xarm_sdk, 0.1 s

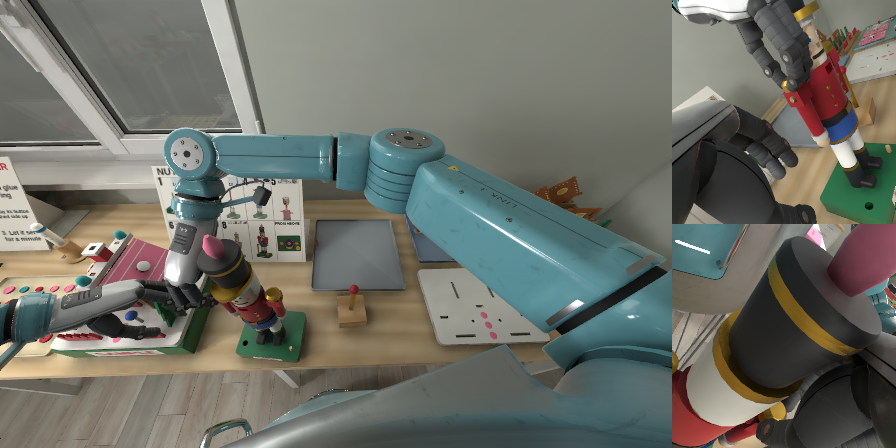R 337 130 259, -3 -1 -100, -81 58 2, 17, tips 15 30 124, 23 63 125, 6 62 124. L 335 239 203, -10 -35 -93, -50 83 -26, 36, tips 15 -22 124, 24 -72 125, 6 -72 126. Base. Head -16 48. Camera 111 -22 624, 64 -18 -74, -28 -96 0
right.set_servo_cartesian([336.5, 129.7, 258.6, 178.9, -1.6, -125.8])
right.set_gripper_position(154)
right.move_thumb(15.0, 30.0, 124.2)
right.move_index(23.5, 62.7, 124.7)
right.move_middle(5.5, 62.1, 124.5)
left.set_servo_cartesian([334.5, 238.6, 203.0, -164.5, -14.7, -152.9])
left.set_gripper_position(316)
left.move_thumb(14.6, -21.7, 124.1)
left.move_index(24.0, -72.5, 125.2)
left.move_middle(6.4, -72.3, 125.8)
base.move(0.0, 0.0, 0.0)
head.move(-16.0, 48.1)

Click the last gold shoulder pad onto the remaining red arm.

right.set_servo_cartesian([336.4, 129.0, 258.0, 178.9, -1.7, -125.8])
right.set_gripper_position(24)
right.move_thumb(16.0, 41.9, 121.2)
right.move_index(22.5, 57.1, 123.0)
right.move_middle(5.5, 55.8, 122.1)
left.set_servo_cartesian([334.5, 238.9, 202.9, -164.5, -14.7, -152.9])
left.move_thumb(14.7, -21.7, 124.1)
